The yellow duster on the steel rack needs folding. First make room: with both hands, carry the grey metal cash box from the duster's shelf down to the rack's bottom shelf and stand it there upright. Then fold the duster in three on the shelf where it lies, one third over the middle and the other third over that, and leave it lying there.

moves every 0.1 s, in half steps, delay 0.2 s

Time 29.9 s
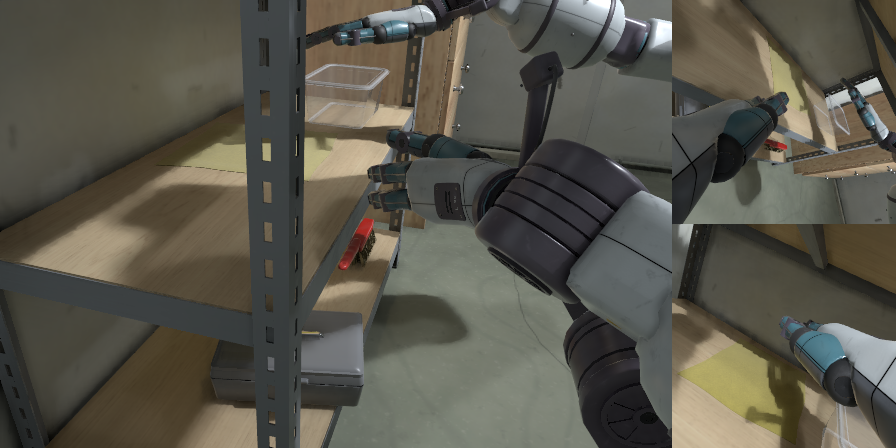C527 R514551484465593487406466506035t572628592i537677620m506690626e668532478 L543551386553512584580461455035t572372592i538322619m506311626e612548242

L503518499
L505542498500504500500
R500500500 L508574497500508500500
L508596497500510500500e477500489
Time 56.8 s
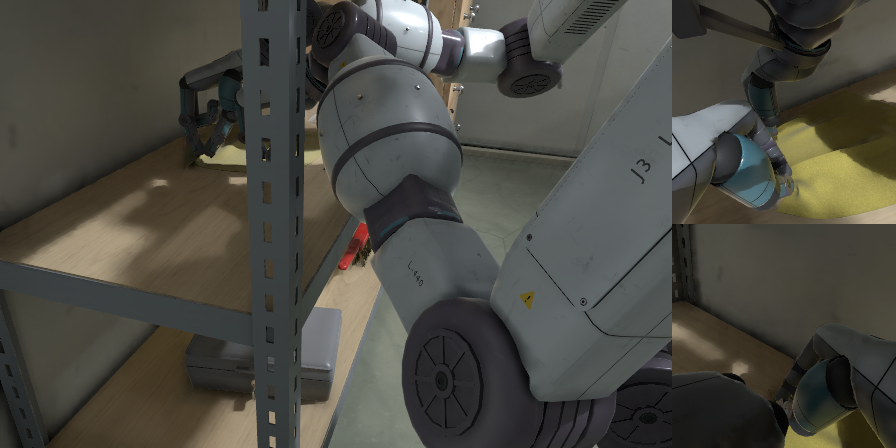C527 R450570454485594470401486505000t522550652i525566653m509556579e595536500 L475569447483595527594524475000t522449652i525433654m509444578e535568323

R504490524t500501501i500500501 L511488523497498512500t500500501i500501501
Ri500498501 Lt500499501
R498500499t500501500i500498500 L500500500i500504500
R500500500t501504499i501496499m500501500 Lt500497499i500503499m500500499
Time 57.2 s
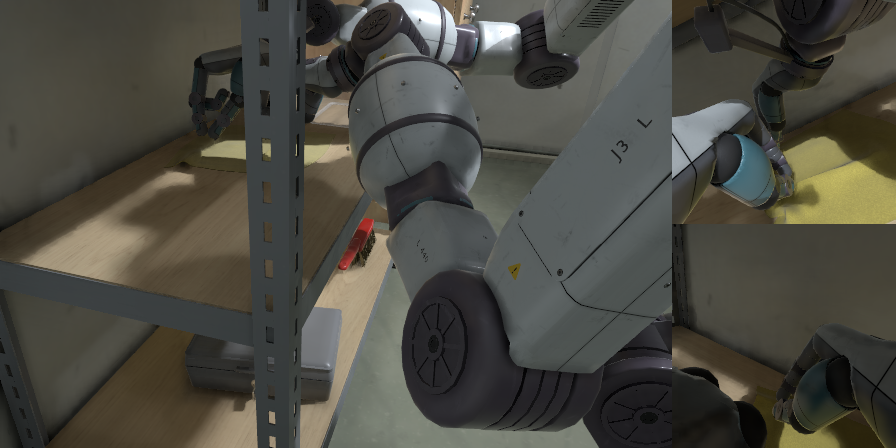C527 R451566460477590463403477505000t521549653i525568655m509554591e600534503 L477566453468592523590537477000t521450653i525432655m508446592e535567328

R495500496501500498500t501509497i501492497m500499496 L500500496501500498500t501493498i501507498m501501496
R488502488504500495500t501508498i501493498m500499496 L503500488503500495500t501495499i501504499
R474504476509502491500t500504499i500497499m500500496 L504502478505502489500m500500496
R461504466513502486500m500500496 L507502468508504484500m500500497
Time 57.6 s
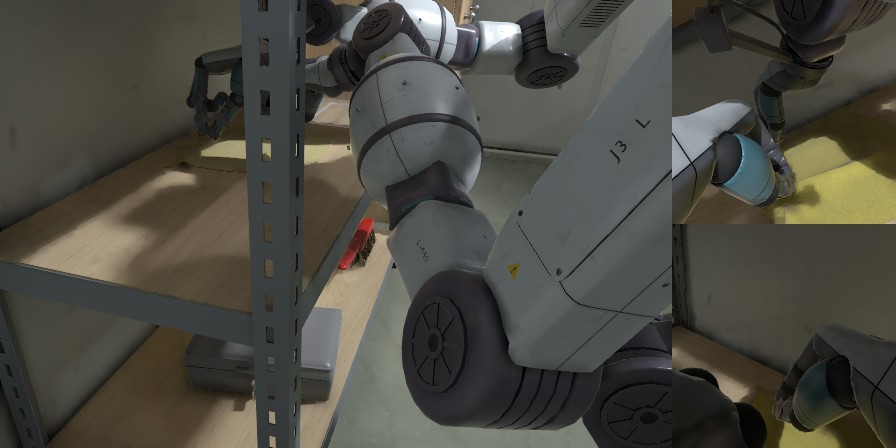C527 R450566460477590463403478506000t521550653i525566655m509554591e599534502 L477565453469592523590536477000t521450653i525433655m508446592e535567328

R455506460513502482500i501498499 L506506465510504480500i500505499m500500497
R457508464512502479500t501503499m500501498 L505510467509502478500t500496499i500504499m500500498
R469516476509502476500m500501499 L502518477504502478500t500497499e503504479
R479520488505500476500 L500526487501500480500t500499499i500502499m500500502e498500490
